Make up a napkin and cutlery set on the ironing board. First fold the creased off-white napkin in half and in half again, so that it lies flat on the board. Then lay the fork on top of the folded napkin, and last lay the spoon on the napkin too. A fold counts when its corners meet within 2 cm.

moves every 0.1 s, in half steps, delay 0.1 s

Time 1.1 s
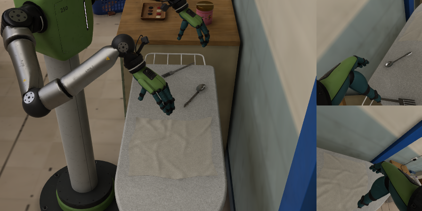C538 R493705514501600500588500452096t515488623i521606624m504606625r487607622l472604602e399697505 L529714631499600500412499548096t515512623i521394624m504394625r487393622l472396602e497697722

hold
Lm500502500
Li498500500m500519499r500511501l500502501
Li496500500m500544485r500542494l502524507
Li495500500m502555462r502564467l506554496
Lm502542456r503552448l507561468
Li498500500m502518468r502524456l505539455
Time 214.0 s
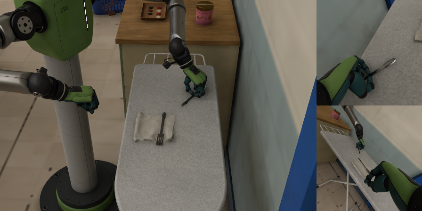C538 R437719522524597510589474537000t509548622i521546624m506544568r490542560l478540554e322664507 L532761597500600500420500561000t518465606i519444608m506456565r491459558l479460553e511690695

L496486498
L493474492499498498500
L486460483499494498500
L477452476500492500500
L470442467500490500500
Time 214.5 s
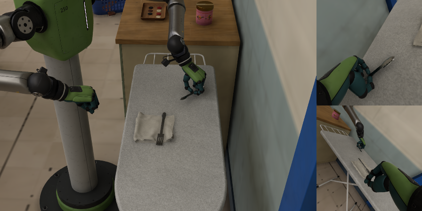C538 R437719522524597510589474537000t509548622i521546624m506544568r490542560l478540554e322664507 L531756595501600500419501559000t518465606i519444608m506455564r490458557l479459552e512688694

L463434459500488500500e512478452
L457436453501486502500e513476442
L455438450501484502500e510480432
L451450445500482500500e506488421
L444462438500480500500e500494408
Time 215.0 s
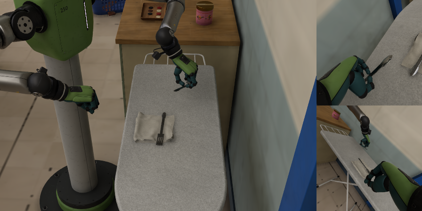C538 R437719522524597510589474537000t509548622i521546624m506544568r490542560l478540554e322665507 L520740584500600500413500549000t518465606i519444608m506455564r490458557l479459552e514684681

L436476428500478500500e493500394
L429486423500476500500e484504383
L428492421502476499500e473506380
L427494420503476501500e463508378
L428498421501476502500e454508383
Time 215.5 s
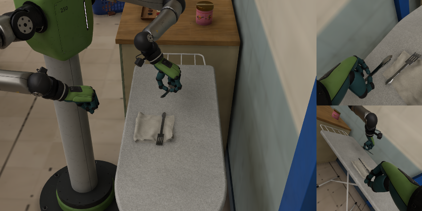C538 R437719522524597510589474537000t509548622i521546624m506544568r490542560l478540554e322665507 L503733565501600500405501530000t518465606i519444608m506455564r490458557l479459552e511684653

L432502426500476500500e450508395
L444512438499480498500
L457526453500486500500
L475544473500492500500
L488554486
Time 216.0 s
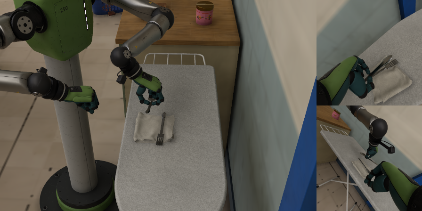C538 R437719522524597510589474537000t509548622i521546624m506544568r490542560l478540554e322665507 L486736547500600501401500511000t518465606i519444608m506455564r490458557l479459552e498687627

L495556496
L500552500
L501540502e497514502
L500524500
L500510500
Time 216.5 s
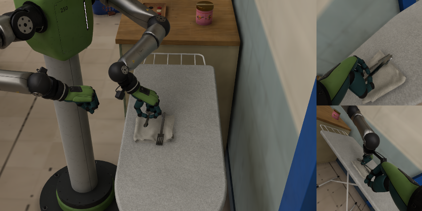C538 R437719522524597510589474537000t509548622i521546624m506544568r490542560l478540554e322664507 L485749546500600501400500509000t518465606i519444608m506455564r490458557l479459552e495694626

L500504500
hold
hold
L500502500500498500500
L500506500
L500510500
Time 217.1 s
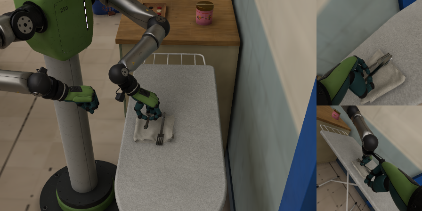C538 R437719522524597510589474537000t509548622i521546624m506544568r490542560l478540554e322664507 L485751546500600500400500509000t518465606i519444608m506455564r490458557l479459552e495695626

L500510500
L500510500
L500510500
L500510500
L500510500
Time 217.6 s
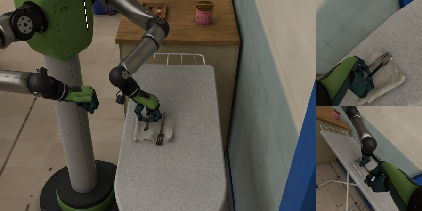C538 R437719522524597510589474537000t509548622i521546624m506544568r490542560l478540554e322664507 L485753545500600500400500509000t518465606i519444608m506455564r490458557l479459552e494696626

L500512500
L500512500
L500510500
L500510500
L500510500
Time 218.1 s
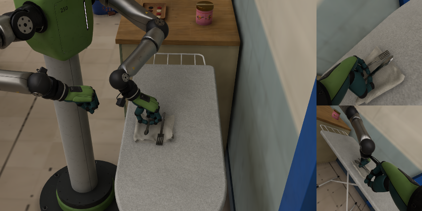C538 R437719522524597510589474537000t509548622i521546624m506544568r490542560l478540554e322664507 L485756545500600500400500508000t518465606i519444608m506455564r490458557l479459552e493698626

L500510500
L500510500
L500510500
L500510500
L498510501
